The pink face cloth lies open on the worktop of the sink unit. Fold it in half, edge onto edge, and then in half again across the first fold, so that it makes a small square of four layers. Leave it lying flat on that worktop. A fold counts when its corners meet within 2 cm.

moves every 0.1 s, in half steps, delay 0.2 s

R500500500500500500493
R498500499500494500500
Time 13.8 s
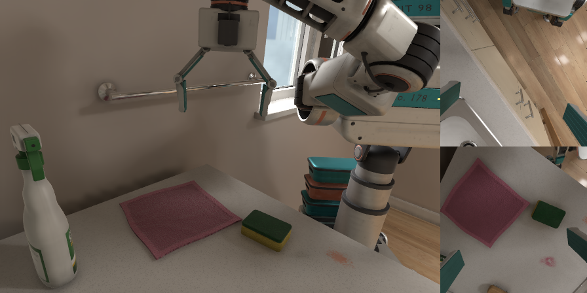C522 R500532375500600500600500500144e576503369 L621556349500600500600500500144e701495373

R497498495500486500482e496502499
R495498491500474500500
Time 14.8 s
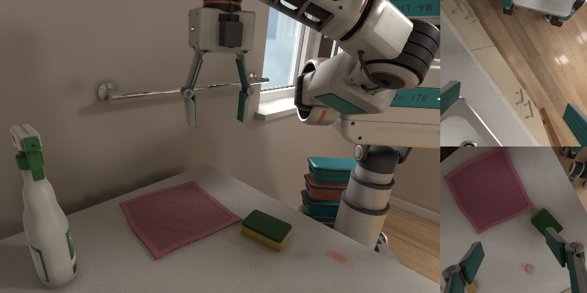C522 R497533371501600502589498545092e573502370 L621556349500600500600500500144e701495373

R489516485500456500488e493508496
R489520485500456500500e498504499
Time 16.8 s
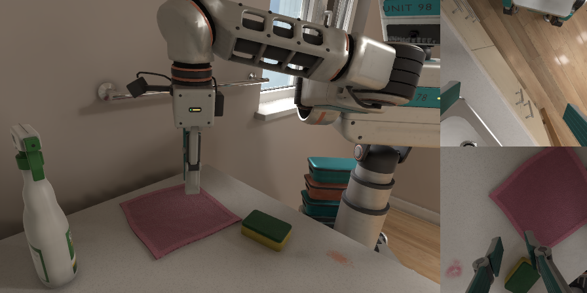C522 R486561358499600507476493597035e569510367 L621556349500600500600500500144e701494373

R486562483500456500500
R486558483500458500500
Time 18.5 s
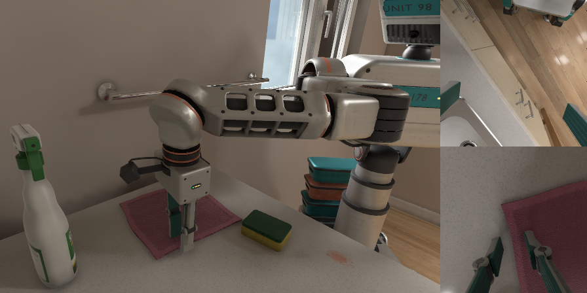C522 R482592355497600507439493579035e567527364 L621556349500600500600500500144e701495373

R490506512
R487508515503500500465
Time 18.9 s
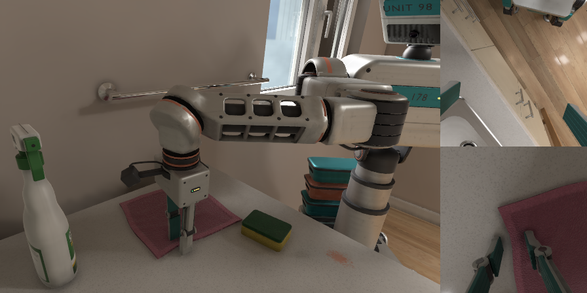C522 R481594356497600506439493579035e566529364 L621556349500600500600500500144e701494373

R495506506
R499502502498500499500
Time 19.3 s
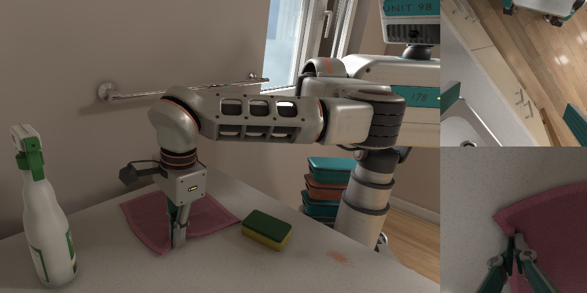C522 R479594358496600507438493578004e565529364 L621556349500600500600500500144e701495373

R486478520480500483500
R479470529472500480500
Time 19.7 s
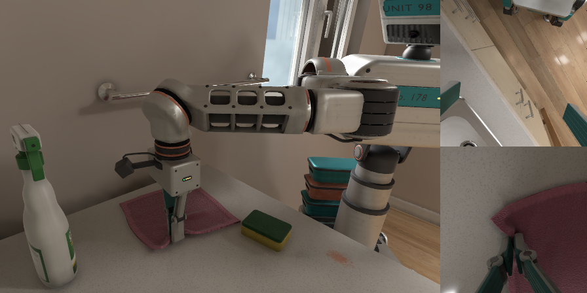C522 R477591361504600496438505578004e559521365 L621556349500600500600500500144e701494373

R466470542472500480500
R466466544479500485500
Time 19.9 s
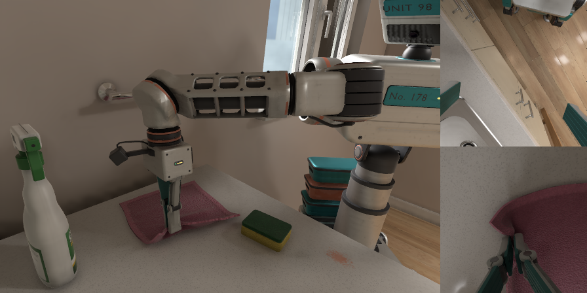C522 R476589363509599489439514578004e555518366 L621556349500600500600500500144e701494373

R465462546488500493500
R466462544
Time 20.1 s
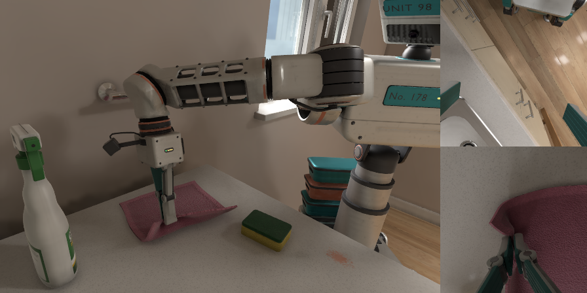C522 R472586368516596479440526576004e544509371 L621556349500600500600500500144e701495373

R476474529
R487488515
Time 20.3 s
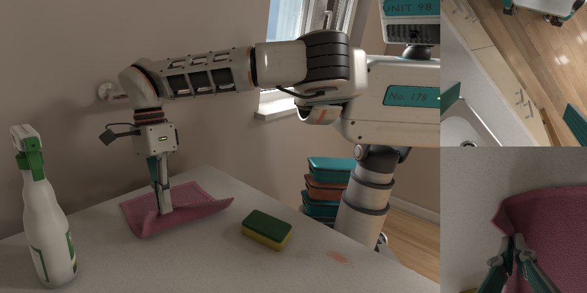C522 R470583371517596477441529575004e541507373 L621556349500600500600500500144e701494373

R499498504502500501500
hold
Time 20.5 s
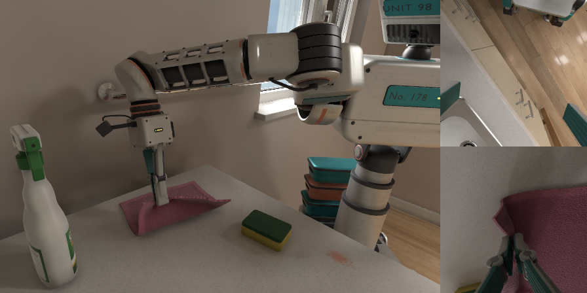C522 R467581374517596477441529575004e538504375 L621556349500600500600500500144e701494373

R500500500
hold
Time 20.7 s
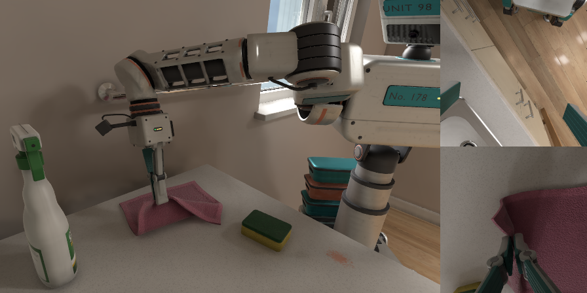C522 R467581374517596478441528576004e538504375 L621556349500600500600500500144e701495373

hold
hold
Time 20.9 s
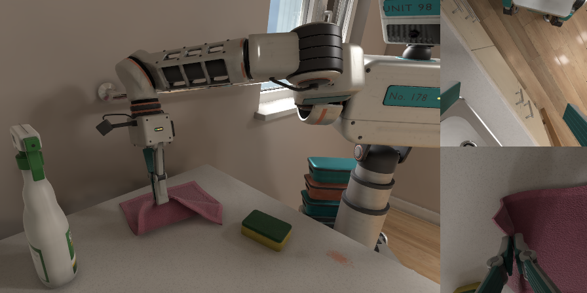C522 R467581374517596478441528576004e538504375 L621556349500600500600500500144e701494373

hold
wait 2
R490488515503502505500
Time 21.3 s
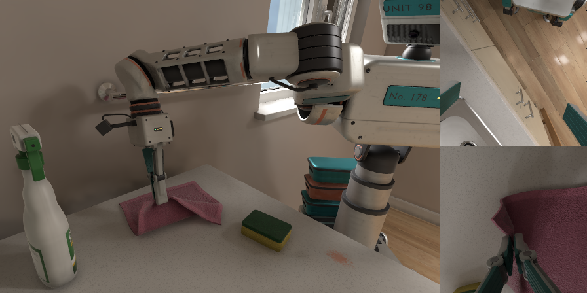C522 R467581374517596478441528576004e538504375 L621556349500600500600500500144e701494373

R477478531511502512500
R465482549517502517500
R459498557522502521500
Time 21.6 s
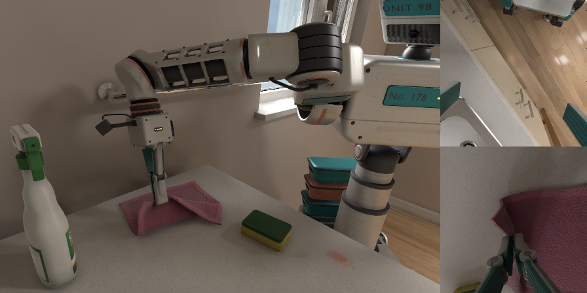C522 R467581375516596478441527576004e538504375 L621556349500600500600500500144e701494373

R456520560523504522500
R459534557525504523500
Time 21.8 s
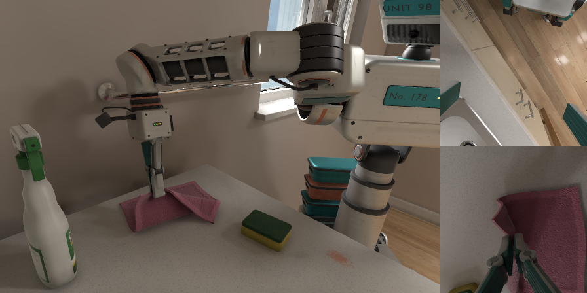C522 R464578379511598482440521577004e539504374 L621556349500600500600500500144e701494373

R464548550525502523500
R470558540525502523500
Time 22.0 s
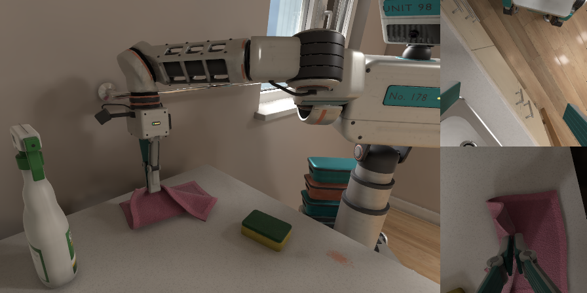C522 R460580384505599489440512579004e539508373 L621556349500600500600500500144e701494373

R478554526520500517500
R489542517515500513500
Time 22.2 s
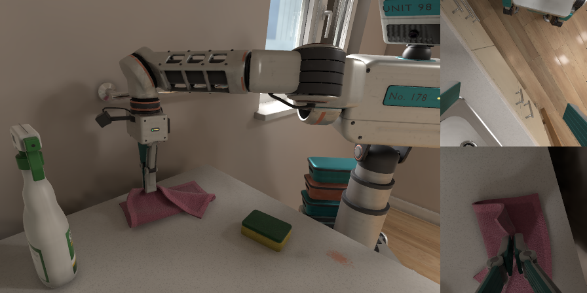C522 R457583389499600497440502580004e540514371 L621556349500600500600500500144e701494373

R495522509
R499510504
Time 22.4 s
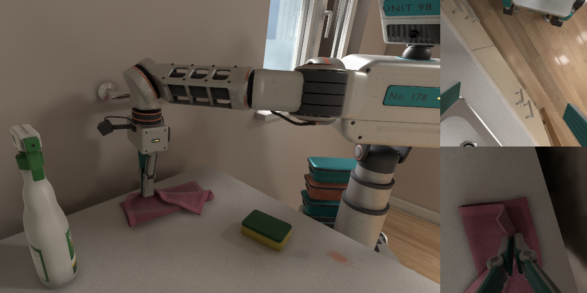C522 R455589391493600504441493580004e542521369 L621556349500600500600500500144e701494373

hold
hold
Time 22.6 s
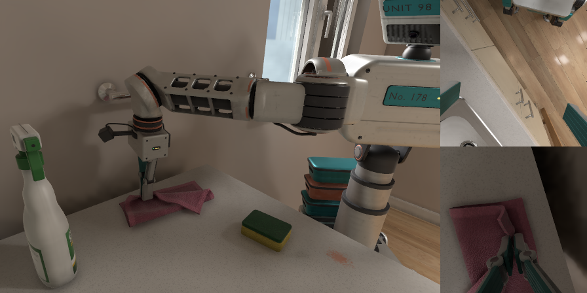C522 R454591392490599507441489580004e543525368 L621556349500600500600500500144e701494373

hold
R500500500500500500512
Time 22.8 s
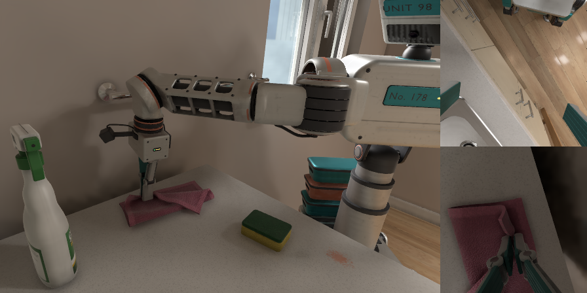C522 R454591392490599507441488580004e543525368 L621556349500600500600500500144e701494373

hold
hold
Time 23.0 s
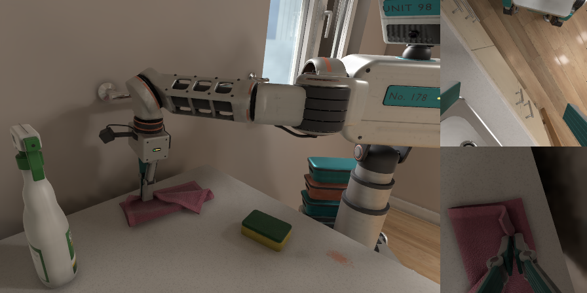C522 R454591392490599507441488580004e543525368 L621556349500600500600500500144e701494373

hold
R500498500500500500520
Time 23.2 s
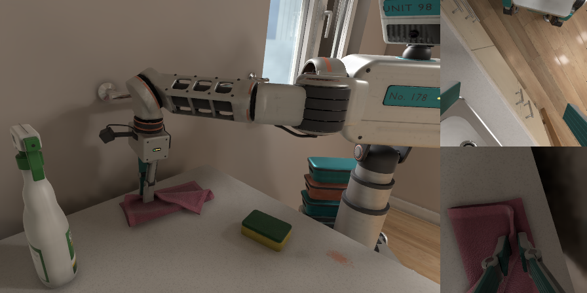C522 R454591392490599507441489580016e543525368 L621556349500600500600500500144e701494373

R495484506
R491468511
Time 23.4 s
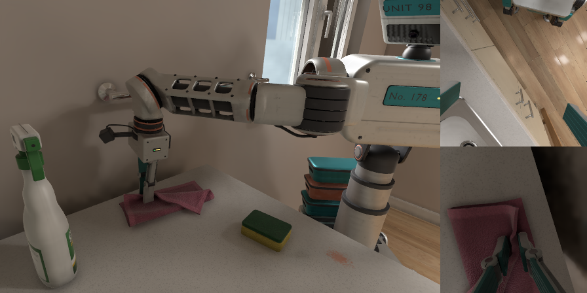C522 R454591392490599507441488580016e543525368 L621556349500600500600500500144e701494373

R494446511
R502434504500502500500
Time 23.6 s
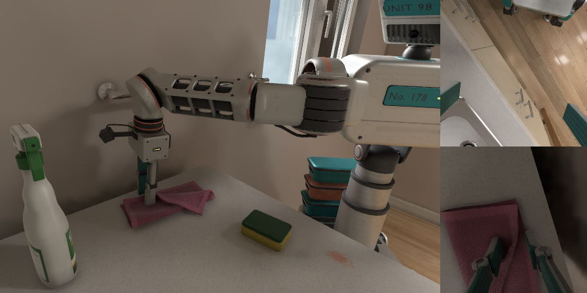C522 R454591393490599507441488580036e543525368 L621556349500600500600500500144e701494373

R521442494500510500500
R541460487498518499500
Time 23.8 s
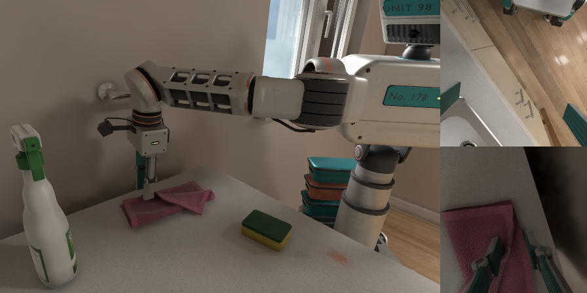C522 R453587394490599507441489580036e542522369 L621556349500600500600500500144e701494373

R565476481497528497500
R580480478497534497500
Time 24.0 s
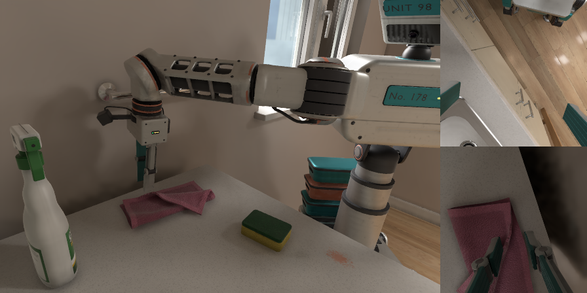C522 R454581394490599507442489581036e543518369 L621556349500600500600500500144e701494373

R591484474495538496500
R595488472495540496500
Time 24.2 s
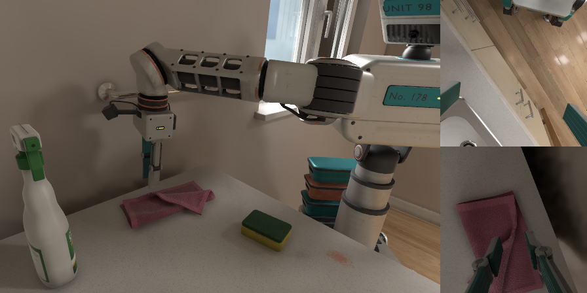C522 R459579392491599506448490585036e547517368 L621556349500600500600500500144e701494373

R594494471495542496500
R591500471495542496500
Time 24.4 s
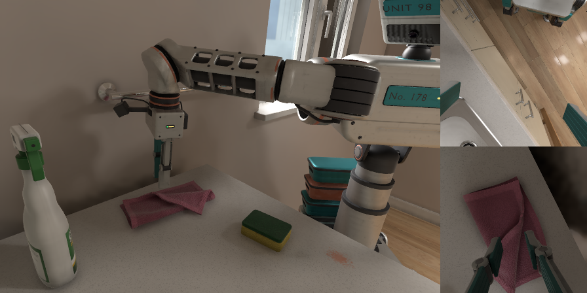C522 R469577389492600506461492592036e558518366 L621556349500600500600500500144e701494373

R581504474495536496500
R565504478497528495500
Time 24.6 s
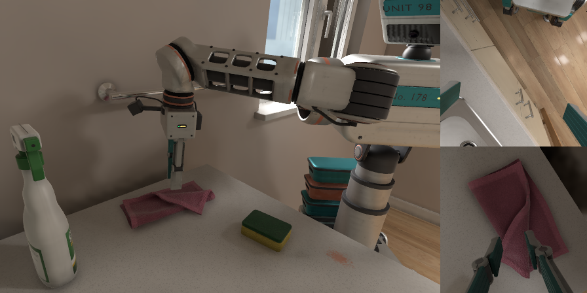C522 R475576387493600505469493595036e562519365 L621556349500600500600500500144e701494373

R540504486498518496500
hold
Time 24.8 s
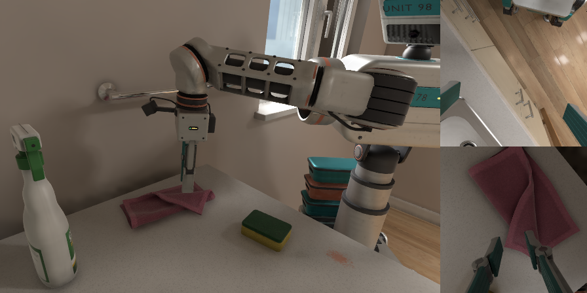C522 R483576385494600504481495598036e568520365 L621556349500600500600500500144e701494373

hold
hold
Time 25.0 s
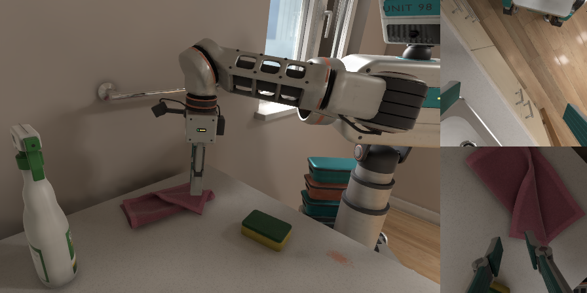C522 R487577383496600504487496599036e572521365 L621556349500600500600500500144e701494373

R506526499501494496500
R510554498502490494500
